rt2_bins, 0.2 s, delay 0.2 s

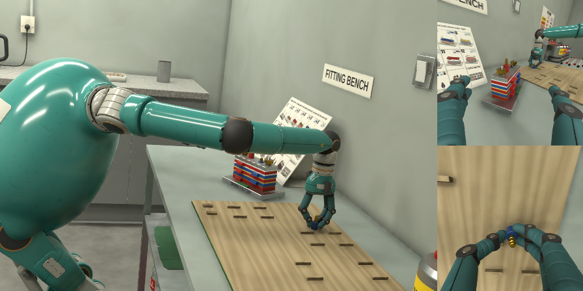R 576 -515 33, 0 0 -100, 97 -25 0, 9, tips 0 -13 145, 12 12 146, -12 13 146. L 556 10 129, 42 -90 -9, -91 -42 0, 126, tips 0 75 145, 12 -74 147, -12 -74 147. Base. Camera -487 -1551 583, 55 80 -24, 84 -54 11

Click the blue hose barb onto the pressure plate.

0 128 130 138 128 128 128 255 128 128 128 128 128 128 128 128 128 128 128 128 128 128 128 0 128 128 128 128 128 128 128 128 128 128 128 128
